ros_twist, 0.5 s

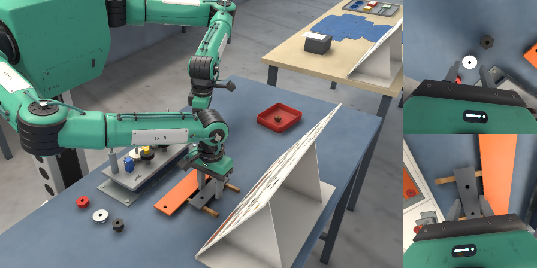R 696 -28 20, 0 0 -100, -100 0 0, 46. L 509 197 44, 0 1 -100, 43 -90 0, 50. Base. Camera 1102 -624 713, -48 66 -57, 81 59 -1

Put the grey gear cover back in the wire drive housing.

right_twist: {linear: {x: 0.000, y: -0.001, z: -0.001}, angular: {x: 0.00, y: 0.01, z: 0.00}}
right_gripper: {position: 0.026}
left_twist: {linear: {x: 0.000, y: 0.000, z: 0.000}, angular: {x: 0.00, y: 0.00, z: 0.00}}
left_gripper: {position: 0.050}
cmd_vel: {linear: {x: 0.000, y: 0.000}, angular: {z: 0.000}}
